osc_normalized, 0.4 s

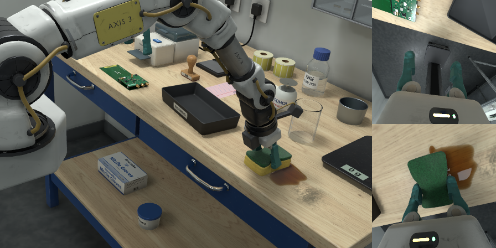R 629 -223 30, 38 -3 -93, -8 -100 0, 47. L 544 185 172, 0 0 -100, 0 -100 0, 72. Camera -154 -789 617, 59 64 -49, 77 -63 10

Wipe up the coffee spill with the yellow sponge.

[-0.028, -0.302, -0.004, 0.000, 0.000, 0.000, -0.29, 0.000, 0.000, 0.000, 0.000, 0.000, 0.000, -1.00]
